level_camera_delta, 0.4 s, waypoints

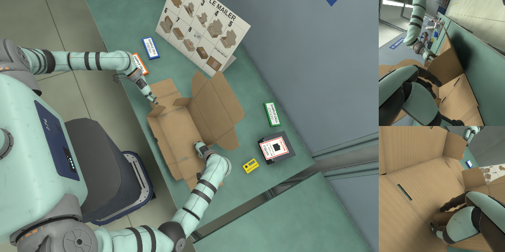R 163 958 215, 7 99 7, -46 -3 89, 12, tips 14 34 102, 16 80 106, 3 38 105. L -55 916 450, 42 91 -2, -55 27 79, 46, tips 13 1 103, 13 -78 103, 5 -37 62. Base. Camera 971, 12 94 33, 99 -12 0

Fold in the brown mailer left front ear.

R500514499497500499488t500504499i502498501m501498499 L533505553487502529477t501484488i501515489m500500500 B500500500
